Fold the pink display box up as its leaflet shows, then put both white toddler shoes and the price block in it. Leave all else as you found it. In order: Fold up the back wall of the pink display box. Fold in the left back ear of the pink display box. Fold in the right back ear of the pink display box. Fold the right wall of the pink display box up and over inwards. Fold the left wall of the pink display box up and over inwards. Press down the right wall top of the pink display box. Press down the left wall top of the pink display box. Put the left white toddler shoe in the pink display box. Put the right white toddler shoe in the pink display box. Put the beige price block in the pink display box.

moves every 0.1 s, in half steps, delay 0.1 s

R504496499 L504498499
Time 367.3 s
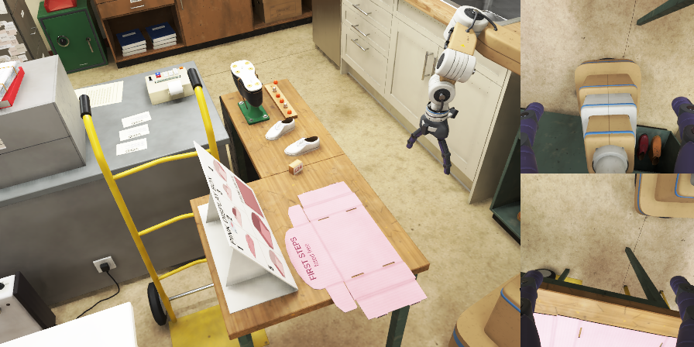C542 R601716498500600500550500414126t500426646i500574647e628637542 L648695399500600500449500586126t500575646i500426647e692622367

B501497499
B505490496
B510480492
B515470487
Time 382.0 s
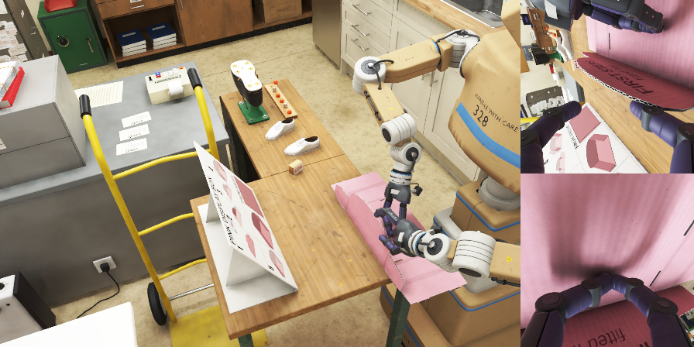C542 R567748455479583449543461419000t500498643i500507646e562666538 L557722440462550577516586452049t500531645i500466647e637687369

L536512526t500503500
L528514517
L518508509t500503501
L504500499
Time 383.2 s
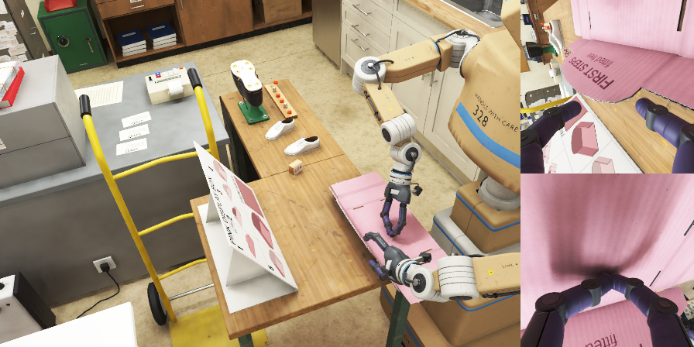C542 R567748455479583449543461419000t500499643i500508646e562666538 L547733421463549579515587453055t500537646i500466647e627682375

L560526450
L573492476
L574470512e582514448
L565464542
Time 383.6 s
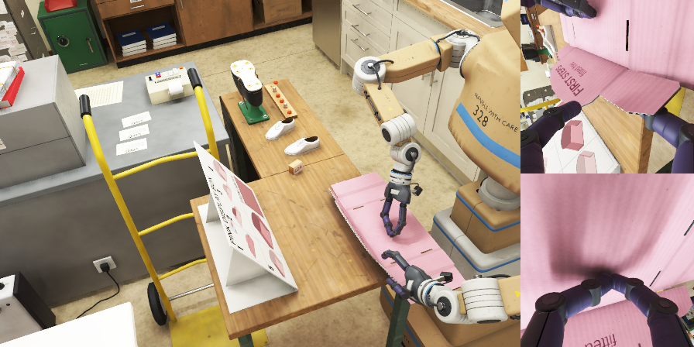C542 R567748455479583449543461419000t500499643i500508646e562666538 L560734415462550578516586452054t500536646i500466647e642686365

L547470564t500499500
L529476578
L508486582
L489494578
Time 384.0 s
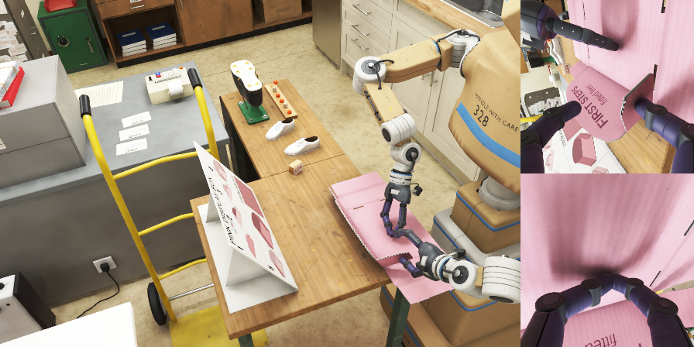C542 R567748455479583449543461419000t500499643i500508646e562666538 L566730430462550578516586452054t500536646i500466647e647689363

L471502571
L458508559
L451512540t500499499
L452512526
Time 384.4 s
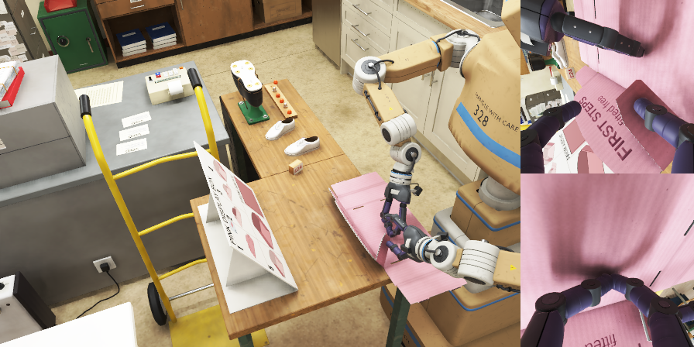C542 R567748455479583449543461419000t500499643i500508646e562666538 L558731442463550578516587452053t500535646i500466647e637692371

L458512514
L467512506
L478508500
L487498498498500502500t500500501
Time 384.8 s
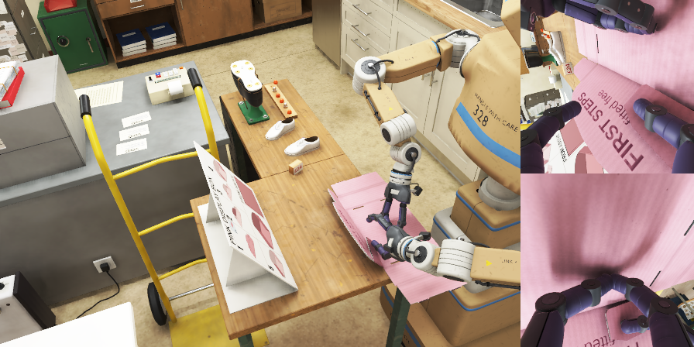C542 R567748455479583449543461419000t500499643i500508646e562666538 L551734444463550578516587452052t500535645i500466647e630691377

L493470497491508508500
L493444497485518515500t500501501
L494430499481524520500
L494434501479526520500t500506500i500494500
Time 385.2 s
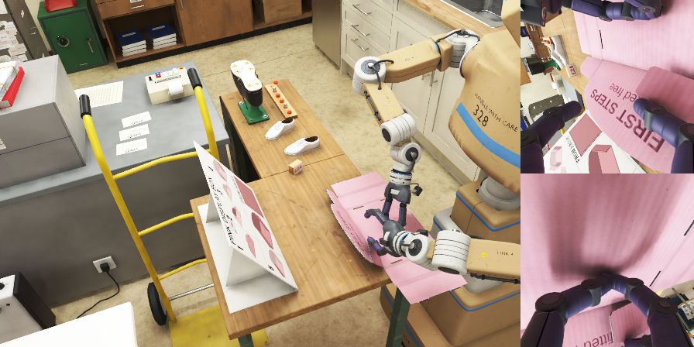C542 R567748455479583449543461419000t500499643i500508646e562666538 L549725443466553578502583444053t500535646i500466647e626684376

L492450502479526520500
L492470502479526518500
L493480503479526518500i500498500
L493484503479526520500
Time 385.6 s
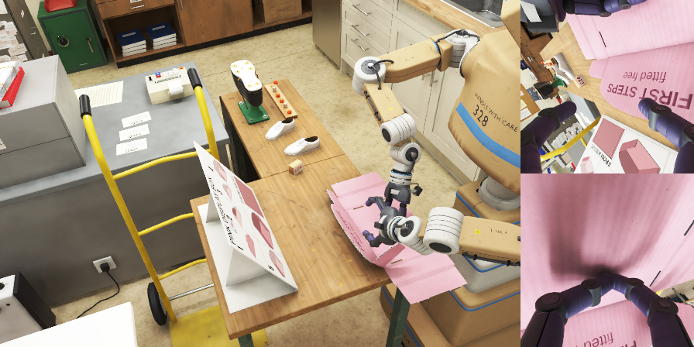C542 R567748455479583449543461419000t500499643i500508646e562666538 L547718444473560575479572434064t500541646i500460647e620673379

L493486503478526521500
L493488503478526521500
L493490503479524518500
L494492501479524518500
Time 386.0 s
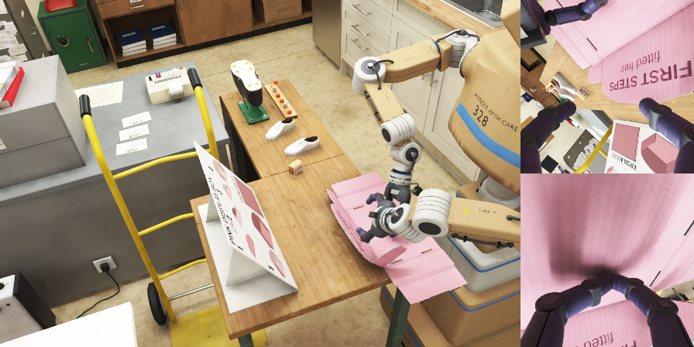C542 R567748455479583449543461419000t500499643i500508646e562666538 L545716444477568570456557430064t500541646i500460647e616665384

L492494502479526520500
L492494502479526520500
L492496502479524520500
L492498500479524520500
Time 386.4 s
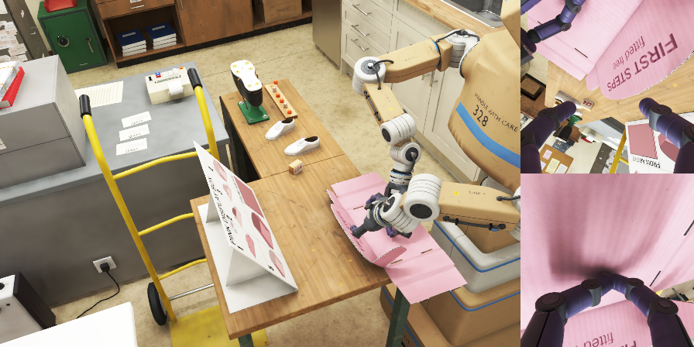C542 R567748455479583449543461419000t500499643i500508646e562666538 L543716444479574563436539434064t500541646i500460647e612658390

L492500500479524520500
L490502500479524520500
L490504500478526521500
L492506500479526518500
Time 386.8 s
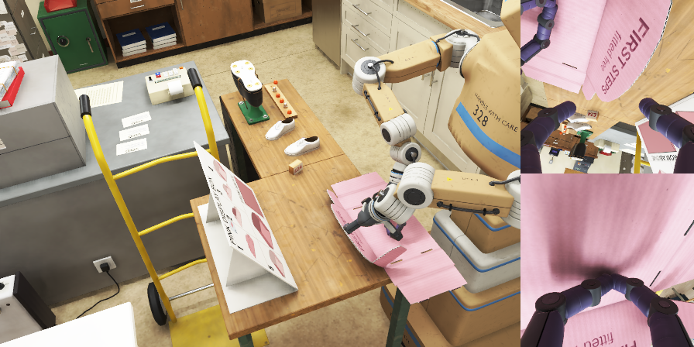C542 R567748455479583449543461419000t500499643i500508646e562666538 L540717444479580556420519443064t500541646i500460647e610654395

L493508497479526520500
L496514499479524520500
L498524500479524520500
L500532502481522518500t500495500i500505500
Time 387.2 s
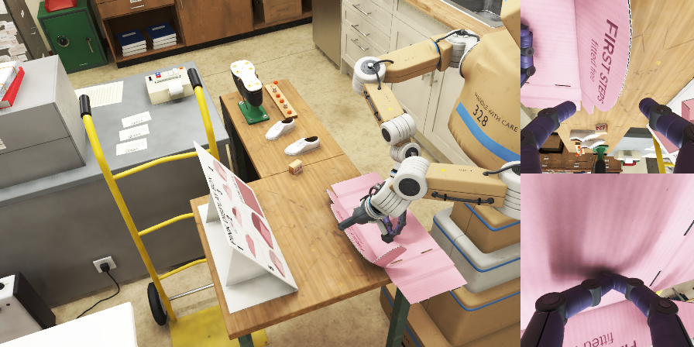C542 R567748455479583449543461419000t500499643i500508646e562666538 L538722443476585546408496460064t500541646i500460647e609653398

L504538499488514512500
L506538499t500495500i500505500
L508534500t500495500i500505500
L511526502t500495500i500505500
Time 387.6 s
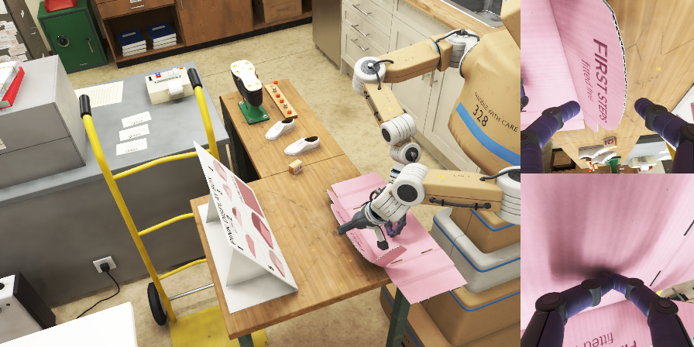C542 R567748455479583449543461419000t500499643i500508646e562666538 L539730443475586544407491464051t500534646i500466647e609656397

L515514505500500500500t500495500i500505500
L517502505t500494500i500505500
L522494506t500500499i500505500
L526490507t500502500i500505500
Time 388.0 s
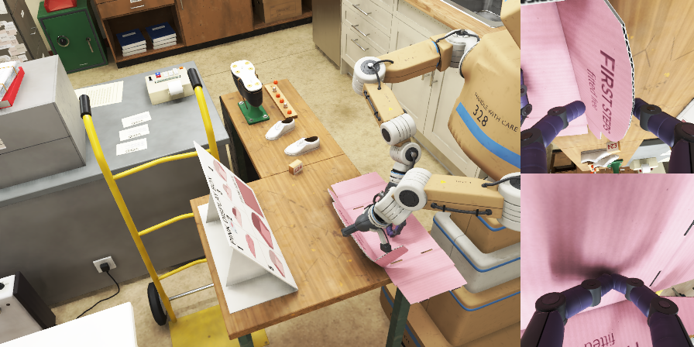C542 R567748455479583449543461419000t500499643i500508646e562666538 L542731444475586544407491464041t500529646i500471647e610658394

L530488508i500505500
L530490508i500505500
L530492508i500505500e509490484
L528494509i500505500e506490487
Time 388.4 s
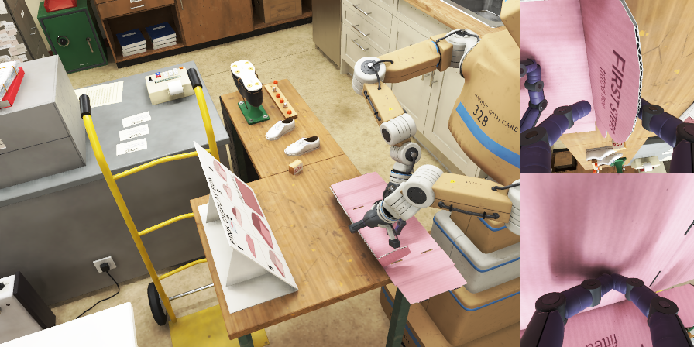C542 R567748455479583449543461419000t500499643i500508646e562666538 L548729446475586544407491464038t500533646i500478647e613656389

L522496506i500505500e504500491
L517500505i500505500
Li500505500
Li500505500
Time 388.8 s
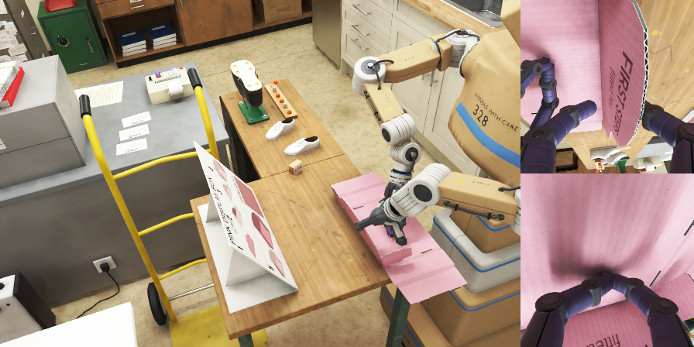C542 R567748455479583449543461419000t500499643i500508646e562666538 L550729447475586544407491464032t500533646i500484647e614656387

Li500506500
Li500506500
Li500506500
Li500506500
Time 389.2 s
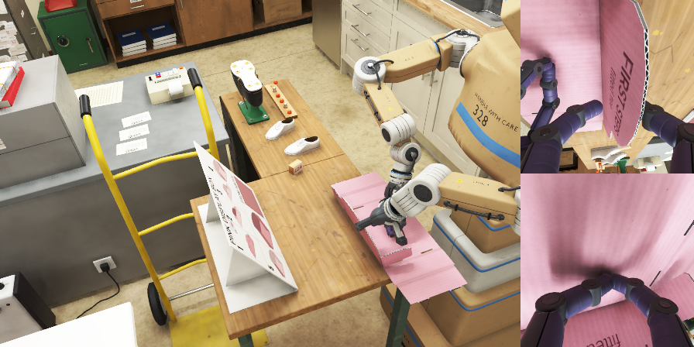C542 R567748455479583449543461419000t500499643i500508646e562666538 L550729447475586544407491464027t500533646i500489647e614656387

Li500506500
Lt500496499i500505498
Lt500486496i500515491
Lt500476493i500527482
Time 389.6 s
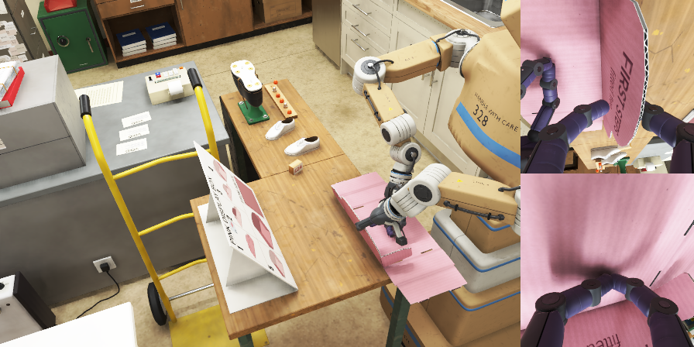C542 R567748455479583449543461419000t500499643i500508646e562666538 L550729447475586544407491464006t500525644i500502642e614656387

Lt500473489i500531476
Lt500481492i500521485
Lt500478490i500524483
Lt500478491
hold
Lt500477490i500524482
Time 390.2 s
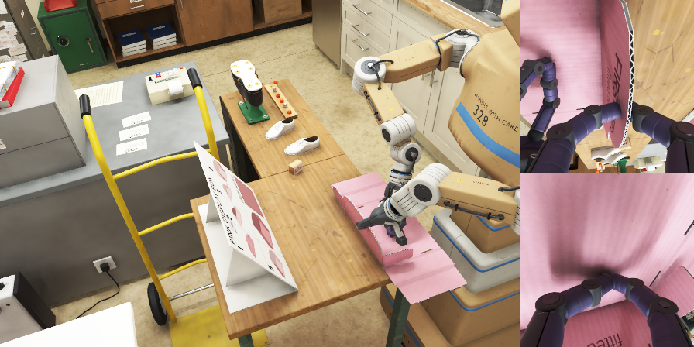C542 R567748455479583449543461419000t500499643i500508646e562666538 L551729447475586544407492464000t500520644i500507640e614656387

L502498500
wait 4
L504500497
hold
hold
L508502500
R504510501 L515506503
R504500501 L515512501
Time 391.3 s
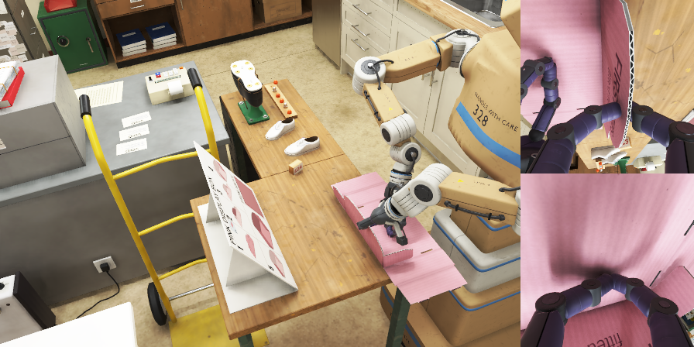C542 R567748455479583449543461419000t500499643i500508646e562666538 L551729447475586545407491464000t500520644i500507640e614657386

R503486504 L508516500
R497464517e496468511 L506518499
R486444531t500524485
R469442553
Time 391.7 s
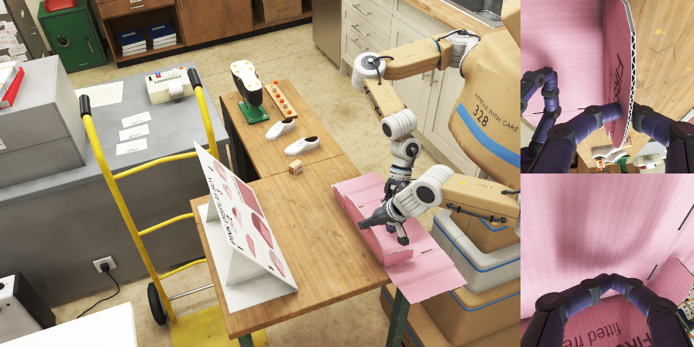C542 R566742458479584449543461419000t500497644i500507646e561661541 L551729448474585545407490464000t500521644i500508640e614657386

R456450570
R447458582
R445468584
R438474581e508480594
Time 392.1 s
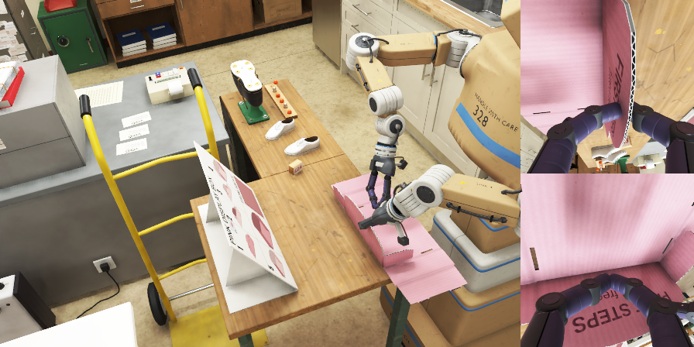C542 R555733475480584449543461419000t500497644i500507646e559655561 L551729448474585545407490464000t500521644i500508640e615657386

R431478576
R421484566
R415496553
R417516543
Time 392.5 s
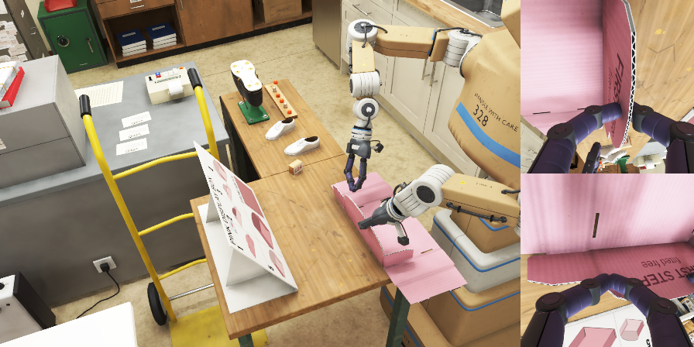C542 R536731490480584449543461419000t500497644i500507646e562653576 L551729448474585545407490464000t500521644i500508640e615657386

R431536532
R457550519
R485554509
R523534514
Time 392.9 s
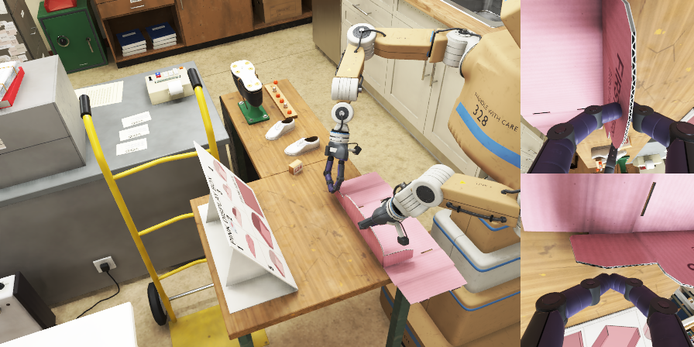C542 R528740494480584449543461419000t500497644i500507646e562660577 L551729448474585545407490464000t500521644i500508640e615657386

R551512523e510504531
R571500519e510494529
R578498503
R578500481
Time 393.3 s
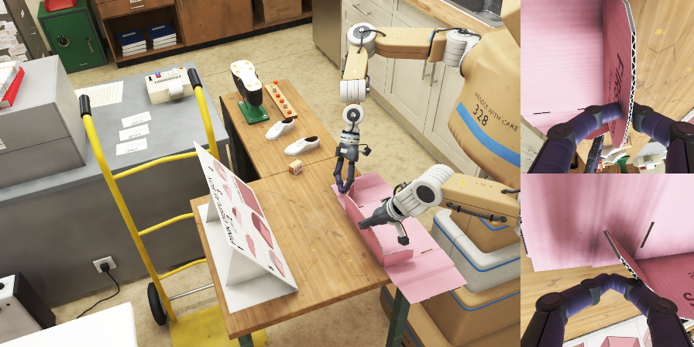C542 R541742497479584449543461419000t500497644i500507646e564660582 L552729448474586545407490464000t500521644i500508640e615657386

R570498462 L508516498
R558498444
R540496435
R523496428
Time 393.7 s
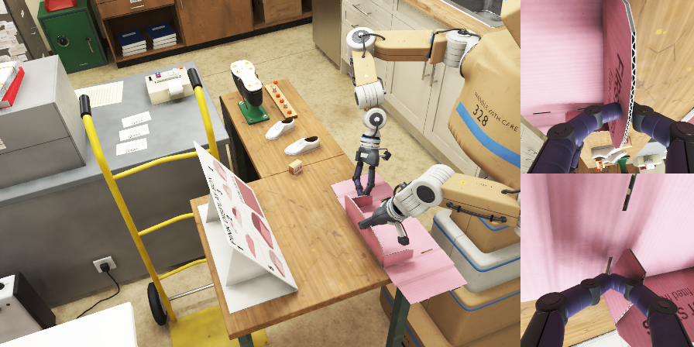C542 R553742486480584449543461419000t500497644i500507646e561661572 L552729448474585545407490464000t500521644i500508640e615657386

R505498430
R490498437e493494432
R479496445e496496446
R476496458e499502462
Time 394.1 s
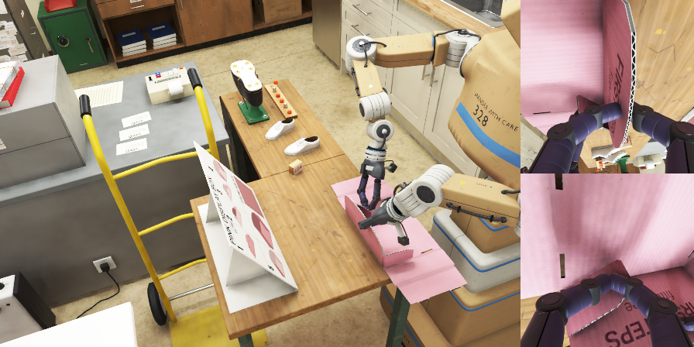C542 R551742472480584449543461419000t500497644i500507646e559661559 L552729448474585545407490464000t500521644i500508640e615657386

R476496470
R482496481
R488492492t500523485i500462473
R501470504t500513491i500474483
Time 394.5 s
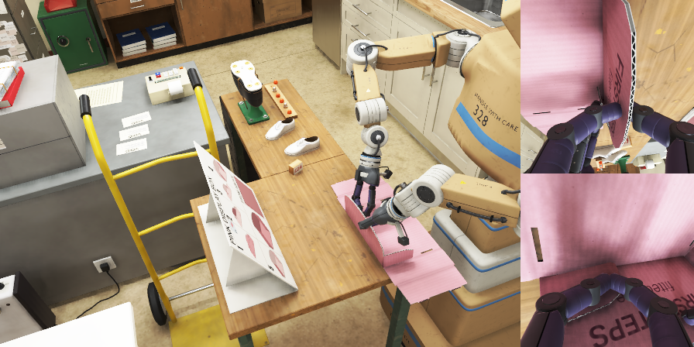C542 R547741469480584449543461419000t500497644i500507646e559661555 L552729448474585545407490464000t500521644i500508640e615657386

R509446517t500492499i500499496
R521440543499500494500t500478501i500518500
R525446566496502489500t500478502i500521502
R527466588494504481500
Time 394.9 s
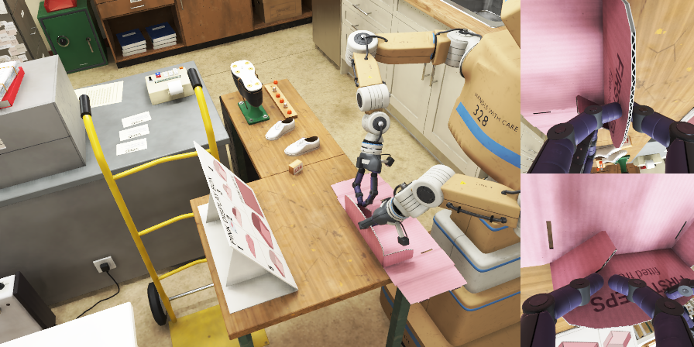C542 R551730479483583447540457419029t500476646i500522646e560655565 L552729448474585545407490464000t500521644i500508640e615657386

R528482603492504477500e527498619 Le495508505
R528490611491504475500e541502629
R527494609491502475500
R529502608489502476500
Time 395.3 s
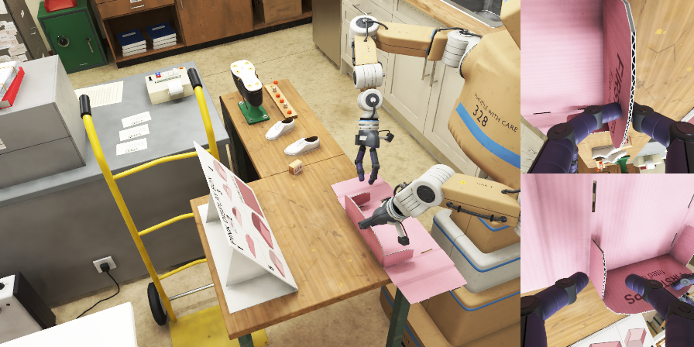C542 R557728501496581442530446422038t500472646i500527647e568655591 L552729448474586545407490464000t500521644i500508640e615657386

R531516606486502478500
R530536602482500483500
R528552590480500490500
R525564568482500493500
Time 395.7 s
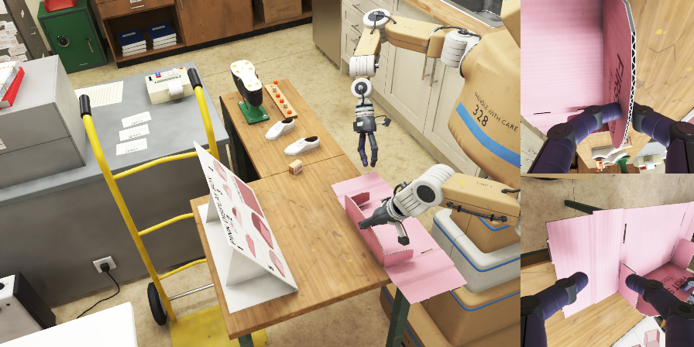C542 R562735519503574433523434428038t500472646i500527647e586662612 L552729448474586545407490464000t500521644i500508640e615657386

R521566543487500496500
R512562518493500497500
R506552501
R505528495
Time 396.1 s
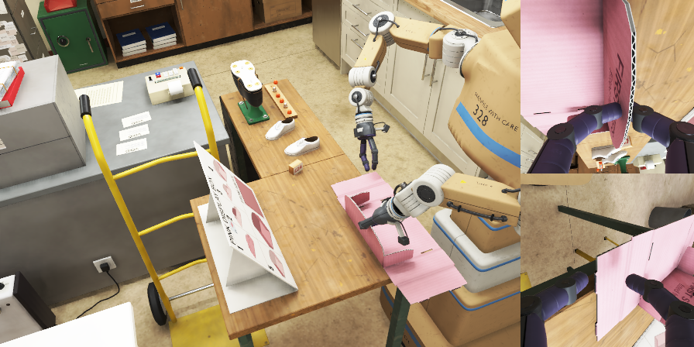C542 R565749525505570428522429433038t500472646i500527647e588667614 L552729448474586545407490464000t500521644i500508639e615657386

R504508497
hold
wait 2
R502496498
R501496496
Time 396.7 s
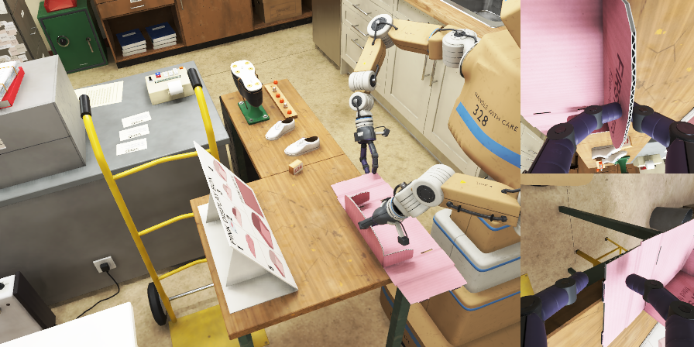C542 R565749525505570428522429433038t500472646i500527647e588668613 L552729448474586545407490464000t500521644i500508640e615657386

R501496494
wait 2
R502498500
R504498497
R509500484
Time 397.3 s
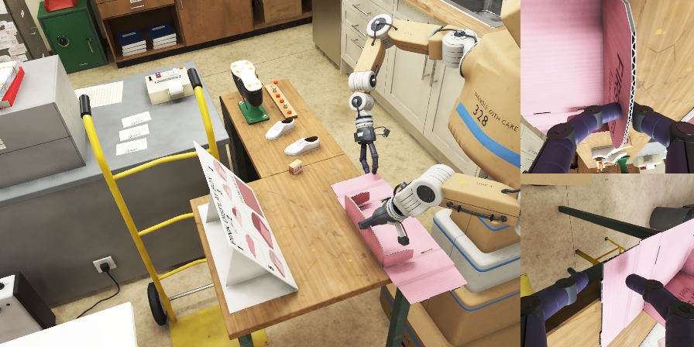C542 R565749524505570428522429433038t500472646i500527647e587668613 L552729448474586545407490464000t500521644i500508640e615657386

R518500466
R520496457e475504478
R516490458e478500482
R508470470e488492490
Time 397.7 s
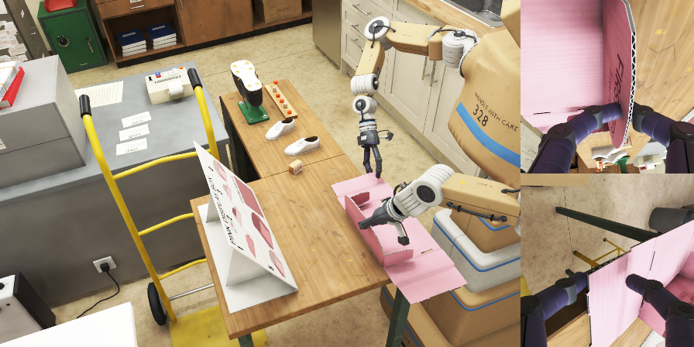C542 R568749517505570429522429433038t500472646i500527647e583669609 L552729448474586545407490464000t500521644i500508639e615657386

R501452484e498484500
R487440484e496478499
R473436475498498500500e483476487
R462434461491498498500
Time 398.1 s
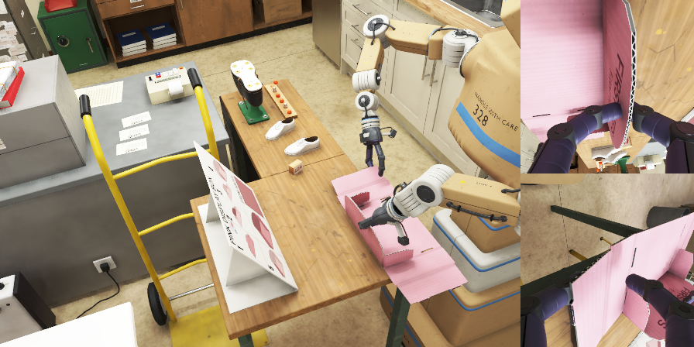C542 R567739513504570428522429433038t500472646i500527647e582665609 L552729448474586545407490464000t500521644i500508640e615657386

R456434451485500495500t500501500
R458438443478500494500
R465446435476500492500t500503500
R478456431474500491500t500504500
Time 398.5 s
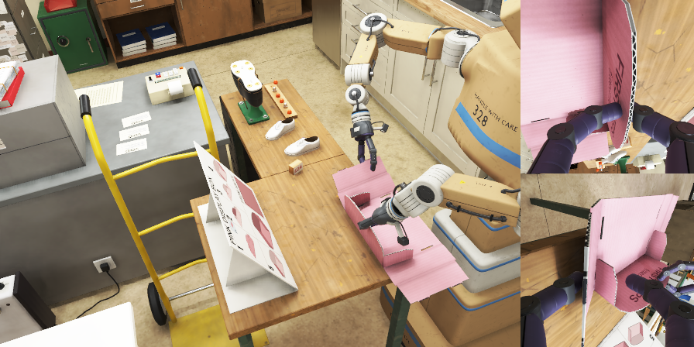C542 R557727502507560421519421442040t500470646i500527647e577663603 L551729448474586545407490464000t500521644i500508639e615657386

R493466430472500491500
R506480434472500493500t500503499
R515492442477502494500
R516504456478502494500
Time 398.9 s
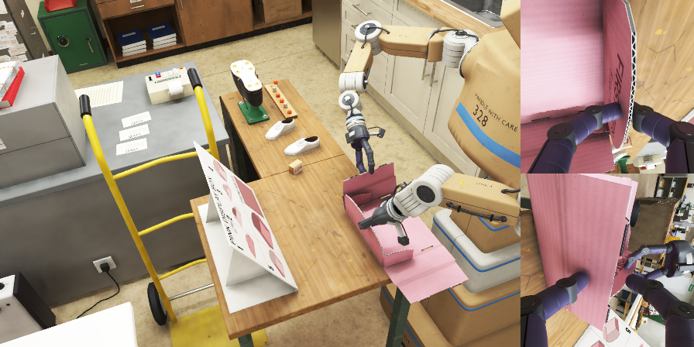C542 R556721487511542410513410459037t500473646i500527647e573669597 L552729448474586545407490464000t500521644i500508639e615657386

R513512471480500494500
R510516480483500495500
R510518486487500496500
R503516504t500499501
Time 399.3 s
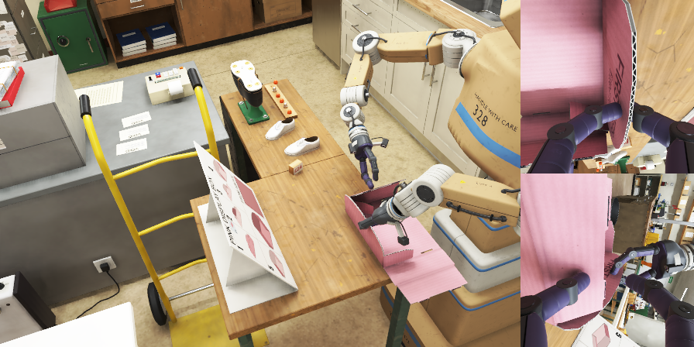C542 R558723482512532406510405469035t500475645i500527647e572675595 L552729448474586544407490464000t500521644i500508639e615657386

R498514521t500497501
R492514534
R491518538t500493502e509494515
R494524530507500503500t500492502
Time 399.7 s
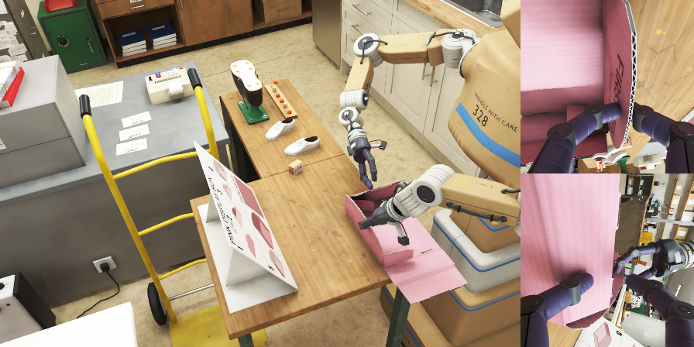C542 R556725487512530405510405471033t500477645i500527647e574676597 L552729448474586545407490464000t500521644i500508639e615657386

R497528515513500504500
R500530502522500506500t500495501
R503532495530502508500t500490502i500499499
R504526491534502510500t500484503i500494498
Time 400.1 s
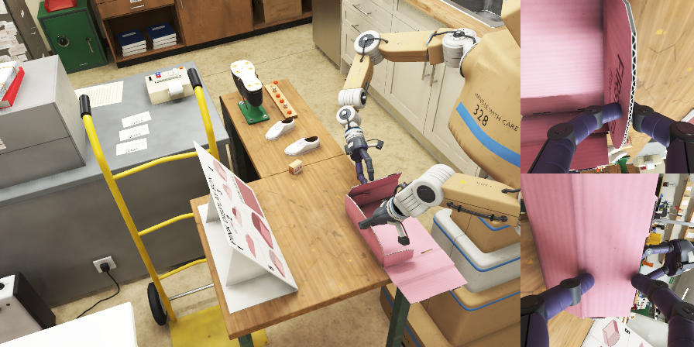C542 R556730489511539409514408462037t500482643i500536648e573673596 L552729448474586545407490464000t500521644i500508639e615657386

R506522491536500509500t500476505i500491498
R506520491539500511500t500472505i500488497
R508512486537500511500t500505500i500493498
R508510488537500511500t500524496i500483497
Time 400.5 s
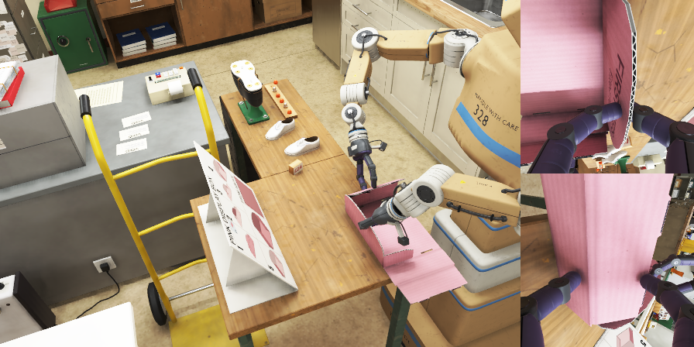C542 R556733487507560421520421442063t500460647i500540647e568667590 L551729448474586545407490464000t500521644i500508639e614657386

R508510488535500512500t500535491i500469492
R508510488533500512500t500537486i500453485
R508510488532500510500t500531488e475464434
R510512486532500510500t500527490i500456487e474460419
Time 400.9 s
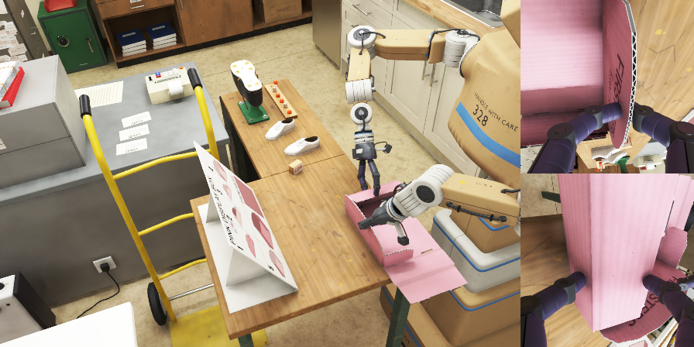C542 R557736486501578437525439425056t500472646i500545647e563660579 L552729448474586544407490464000t500521644i500508639e615657386

R507514484532500510500t500524492i500458488e480466416
R508518486532500510500t500522493i500460489
R507518484530500508500t500519495i500461490
R508522486528500509500i500462490
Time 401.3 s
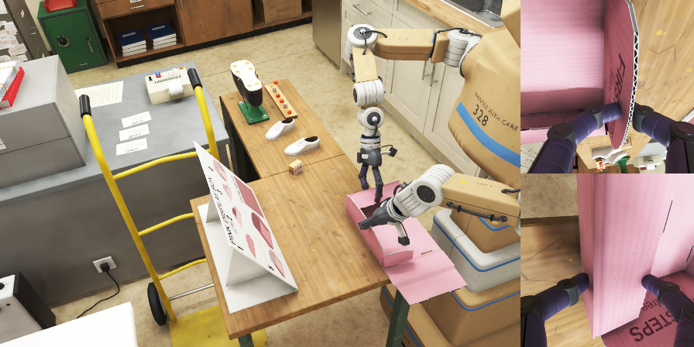C542 R557739485495591458529461412050t500477643i500544647e560653562 L552730447474586544407490464000t500521644i500508639e615657386

R508522486526500509500t500523492i500457487
R506518491524500508500t500527490i500456485
R505516493524500508500
R505514495526500509500i500459485
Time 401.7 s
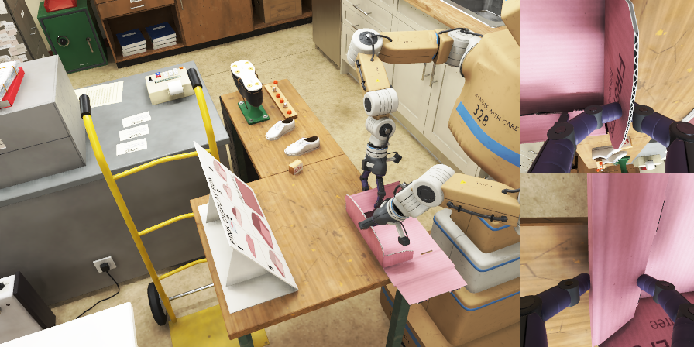C542 R557742485489597478531482407041t500480643i500537647e560650546 L552730447474586544407490464000t500521644i500508639e615657386

R503510495529500511500t500527488i500469487
R501508496529500511500t500519493i500486496
R502510500531500510500t500522491i500485496
R500512502532500510500t500521491i500479492e536500414
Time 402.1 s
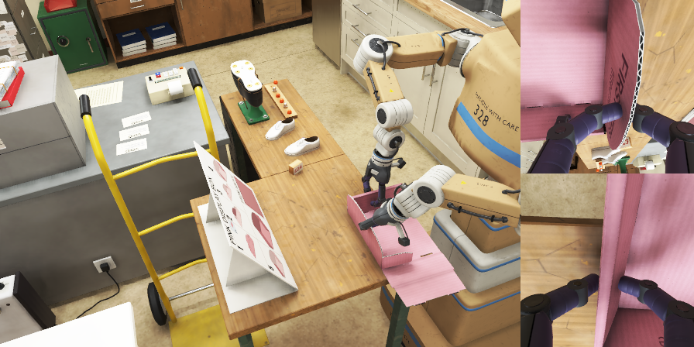C542 R557743485482598498531504405016t500486643i500518642e565648530 L552730447474586544407490464000t500521644i500508639e615657386

R501512504532500510500t500522490i500476491e542498414
R497512507524500508500t500523488i500473489
R496512509513500506500t500524487
hold
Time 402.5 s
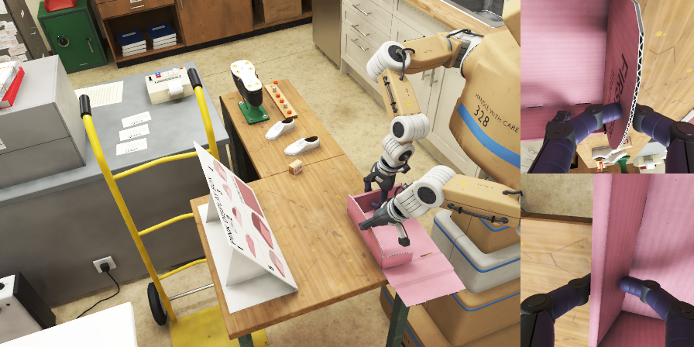C542 R557743484477596515530521407018t500486645i500520641e571647518 L552730447474585545407490464000t500521644i500508639e614657386

hold
R494512513493498497500
R495512515480498494500
R495512515474500491500
